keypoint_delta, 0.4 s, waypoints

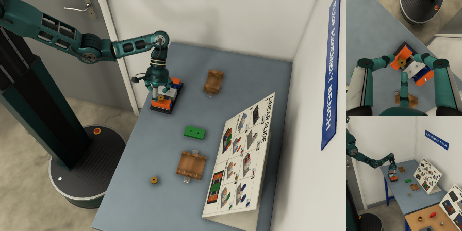R -134 1017 771, -12 99 0, 13 2 99, 50, tips 0 -33 152, 29 17 153, -29 17 152. Base. Camera 1128, -5 84 54, 100 6 0

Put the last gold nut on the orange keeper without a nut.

R461484503532503496493499504t500500500i500500500m500500500 B500500500
